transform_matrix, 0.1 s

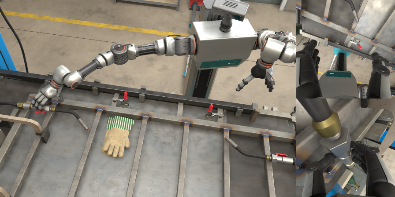R 322 -1105 85, 41 -65 -64, 57 -37 74, 29, tips 0 -26 145, 23 10 146, 0 21 146, -23 22 146. L 563 -41 386, 0 0 -100, 0 -100 0, 126, tips 0 76 145, 23 -74 147, 0 -74 147, -23 -74 147. Base. Camera 1382 -700 1385, -62 12 -77, 15 99 4
right matrix: 0.711 0.569 0.413 0.322 0.669 -0.367 -0.647 -1.105 -0.216 0.736 -0.641 0.085; gripper: 0.029; thumb: 0.000 -0.026 0.145; index: 0.023 0.010 0.146; middle: 0.000 0.021 0.146; ring: -0.023 0.022 0.146
left matrix: 1.000 0.000 0.000 0.563 0.000 -1.000 0.001 -0.041 0.000 -0.001 -1.000 0.386; gripper: 0.126; thumb: 0.000 0.076 0.145; index: 0.023 -0.074 0.147; middle: 0.000 -0.074 0.147; ring: -0.023 -0.074 0.147
base: 0.000 0.000 0.000

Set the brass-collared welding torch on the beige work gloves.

right matrix: 0.711 0.568 0.415 0.322 0.670 -0.365 -0.647 -1.103 -0.216 0.738 -0.640 0.088; gripper: 0.014; thumb: 0.000 0.003 0.132; index: 0.023 -0.003 0.139; middle: 0.000 0.006 0.141; ring: -0.023 0.008 0.141
left matrix: 1.000 0.000 0.000 0.563 0.000 -1.000 0.000 -0.039 0.000 0.000 -1.000 0.386
